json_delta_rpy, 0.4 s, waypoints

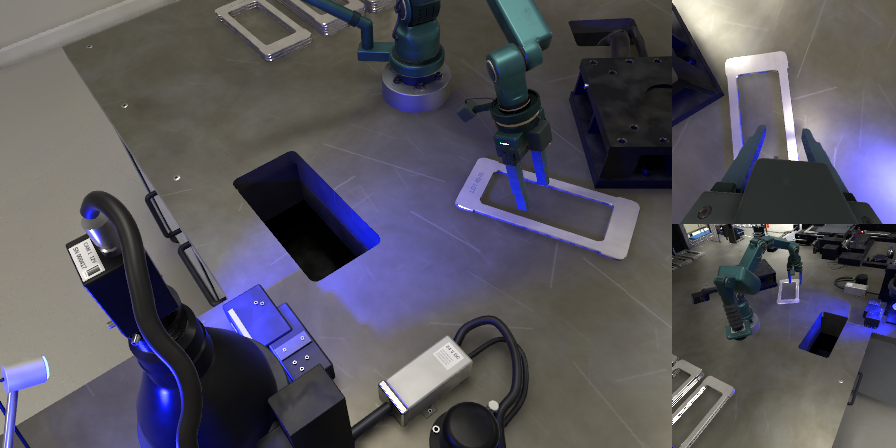R 346 219 877, 10 32 -94, 86 -50 -8, 52. Camera 983 69 1547, -61 -18 -77, -18 98 -9

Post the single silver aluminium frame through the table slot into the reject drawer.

{"arm": {"position": {"x": 18.3, "y": 13.0, "z": -62.7}, "rotation": {"roll": 2.0, "pitch": -6.2, "yaw": 11.4}}}
